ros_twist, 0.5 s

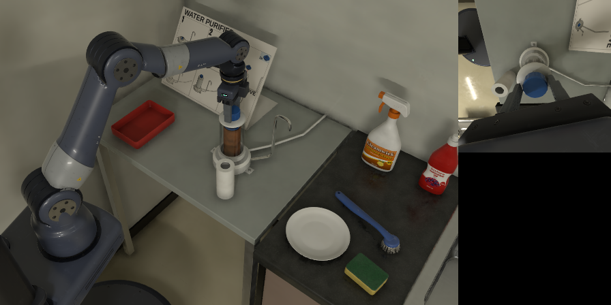R 542 -263 215, 1 0 -100, 100 1 1, 55. Camera -407 -650 1109, 64 27 -72, 39 -92 1

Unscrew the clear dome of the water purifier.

twist: {linear: {x: 0.000, y: -0.001, z: 0.001}, angular: {x: 0.01, y: 0.00, z: -1.02}}
gripper: {position: 0.015}
